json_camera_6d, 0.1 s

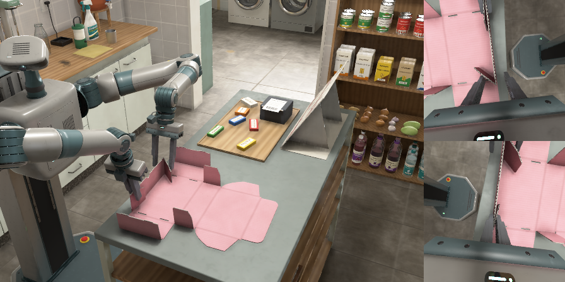R -257 184 1500, 11 71 69, 92 19 -34, 8. L -182 88 1655, -8 94 32, -93 -18 31, 55. Base. Camera 992, -1 -85 -52
{"right": {"position": [-0.257, 0.184, 1.500], "rotation": [0.371, -0.677, 0.636, 0.922, 0.188, -0.338], "gripper": 0.008}, "left": {"position": [-0.182, 0.088, 1.655], "rotation": [-0.352, 0.274, -0.895, -0.933, -0.181, 0.312], "gripper": 0.055}, "base": [0.000, 0.000, 0.000]}

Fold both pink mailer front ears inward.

{"right": {"position": [-0.257, 0.184, 1.500], "rotation": [0.368, -0.679, 0.636, 0.924, 0.188, -0.334], "gripper": 0.000}, "left": {"position": [-0.188, 0.092, 1.648], "rotation": [-0.353, 0.269, -0.896, -0.932, -0.179, 0.314], "gripper": 0.055}, "base": [0.000, 0.000, -0.001]}
